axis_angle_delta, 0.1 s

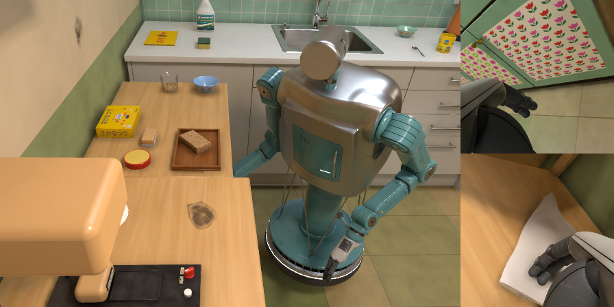R 346 -376 321, -4 2 -100, 90 -42 -4, 46, tips 15 16 124, 24 77 125, 6 77 125. L 290 220 448, 0 0 -100, -100 0 0, 96, tips 15 12 123, 21 -106 124, 4 -106 125. Camera 1169 469 1519, -61 -54 -58, -68 73 3

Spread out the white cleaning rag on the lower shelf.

right position: -1.3 0.5 -0.3; rotation: 0.24 0.97 0.06 0.6; gripper: 4.9; thumb: 0.0 0.0 0.0; index: 0.0 0.3 0.1; middle: 0.0 0.3 0.1
left position: 0.0 0.0 0.0
